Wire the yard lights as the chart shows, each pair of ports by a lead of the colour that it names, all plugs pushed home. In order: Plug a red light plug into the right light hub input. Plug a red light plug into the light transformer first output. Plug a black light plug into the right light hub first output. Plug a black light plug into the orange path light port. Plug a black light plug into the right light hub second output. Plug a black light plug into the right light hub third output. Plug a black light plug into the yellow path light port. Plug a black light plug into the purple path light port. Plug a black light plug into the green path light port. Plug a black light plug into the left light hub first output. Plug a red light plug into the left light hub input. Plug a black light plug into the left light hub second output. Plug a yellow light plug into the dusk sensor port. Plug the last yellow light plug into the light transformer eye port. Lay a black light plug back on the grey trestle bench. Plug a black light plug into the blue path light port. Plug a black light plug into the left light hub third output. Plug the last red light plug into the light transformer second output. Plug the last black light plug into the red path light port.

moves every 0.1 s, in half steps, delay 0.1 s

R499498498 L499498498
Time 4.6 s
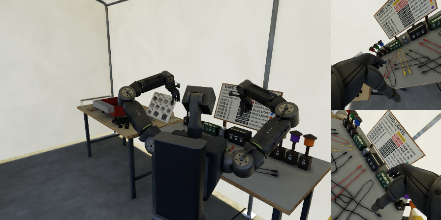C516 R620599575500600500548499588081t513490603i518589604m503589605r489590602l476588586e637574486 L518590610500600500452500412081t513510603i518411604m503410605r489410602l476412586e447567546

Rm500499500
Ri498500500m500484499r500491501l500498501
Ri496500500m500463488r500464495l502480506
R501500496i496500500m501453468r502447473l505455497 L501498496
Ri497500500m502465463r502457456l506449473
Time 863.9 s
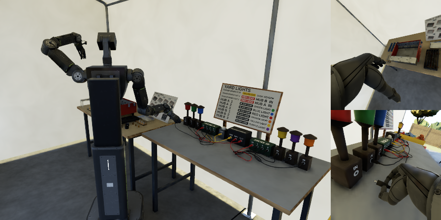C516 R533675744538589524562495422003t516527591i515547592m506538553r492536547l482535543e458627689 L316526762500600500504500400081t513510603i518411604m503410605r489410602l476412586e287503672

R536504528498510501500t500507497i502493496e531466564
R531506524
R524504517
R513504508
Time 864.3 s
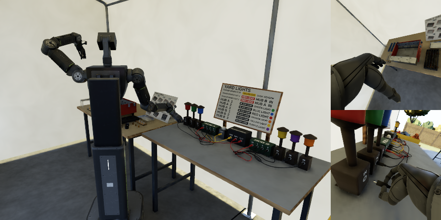C516 R539676749540590521557494418003t515527591i517547592m506538553r492536547l482535543e463621700 L316526762500600500504500400081t513510603i518411604m503410605r489410602l476412586e287503672

R508500504
hold
hold
hold
R503498501500504500500
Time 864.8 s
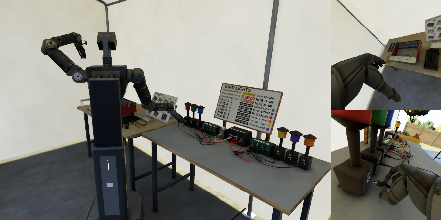C516 R541677750540589521557494418002t515527591i517547592m506538553r492536547l482535543e465619702 L316526762500600500504500400081t513510603i518411604m503410605r489410602l476412586e287503672

R506498505500506500500
R509498508500508500500
R509498508500508500500
hold
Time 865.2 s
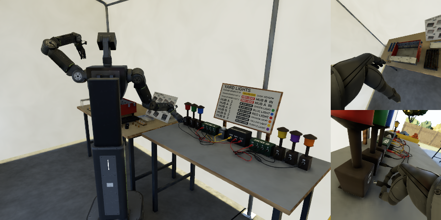C516 R542677751540589519555494416002t515527591i517547592m506538553r492536547l482535543e467618704 L316526762500600500504500400081t513510603i518411604m503410605r489410602l476412586e287503672

R503498501502504499500
hold
hold
hold
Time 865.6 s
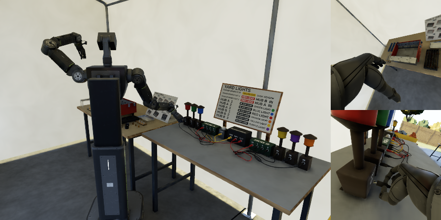C516 R542677751541589519552494415002t515528591i517547592m506538553r492536547l482535543e468616706 L316526762500600500504500400081t513510603i518411604m503410605r489410602l476412586e287503672

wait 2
R502500499
R504500499
R506500500
R506498500
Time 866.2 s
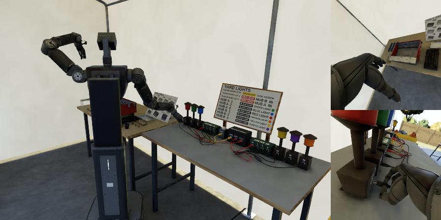C516 R543677752541589519552494415002t515528591i517547592m506538553r492536547l482535543e469615706 L316526762500600500504500400081t513510603i518411604m503410605r489410602l476412586e287503672

R506498500t502507497i500492495
R504498501
R504498501
R505496503
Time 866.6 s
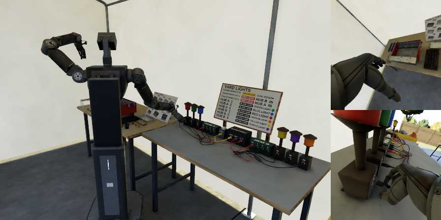C516 R544677752541589519552494415002t515527591i516547592m506538553r492536547l482535543e470615707 L316526762500600500504500400081t513510603i518411604m503410605r489410602l476412586e287503672

hold
R505496503
R505496503
R506496505
